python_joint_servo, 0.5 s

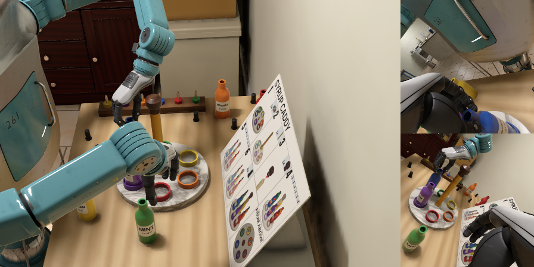R joints 91 43 -76 89 109 -71 -40, 510 -145 247, 0 0 -100, 11 99 0, 59, tips 15 10 124, 21 84 125, 4 84 125. L joints 103 54 -109 119 124 -56 -71, 336 142 164, 2 -6 -100, 50 87 -4, 13, tips 16 -32 124, 24 -60 126, 6 -61 125. Torso joints 328. Base. Camera 789 -874 1026, -20 74 -64, 97 23 -4
right.servo_j([1.592, 0.747, -1.325, 1.549, 1.907, -1.247, -0.699])
right.gripper.move(0.059)
right.move_thumb(0.015, 0.010, 0.124)
right.move_index(0.021, 0.084, 0.125)
right.move_middle(0.004, 0.084, 0.125)
left.servo_j([1.806, 0.943, -1.905, 2.084, 2.169, -0.972, -1.247])
left.gripper.move(0.013)
left.move_thumb(0.016, -0.032, 0.124)
left.move_index(0.024, -0.060, 0.126)
left.move_middle(0.006, -0.061, 0.125)
torso.move(0.328)
base.move(0.000, 0.000, 0.000)

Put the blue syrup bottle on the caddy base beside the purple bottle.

right.gripper.move(0.060)
left.servo_j([1.797, 0.941, -1.908, 2.080, 2.161, -0.966, -1.252])
left.gripper.move(0.000)
left.move_thumb(0.019, -0.052, 0.117)
left.move_index(0.022, -0.049, 0.122)
left.move_middle(0.005, -0.052, 0.121)
